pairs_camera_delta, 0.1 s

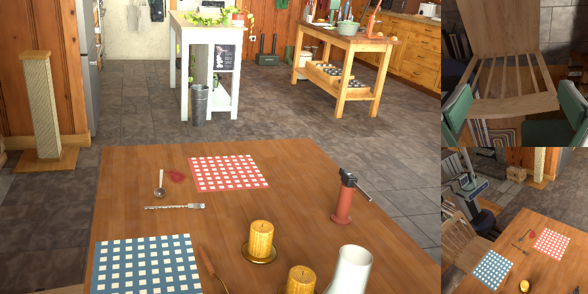R -525 49 720, -5 90 43, 21 43 -88, 96. Base. Camera 1418, 5 -90 -43

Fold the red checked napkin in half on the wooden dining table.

noop
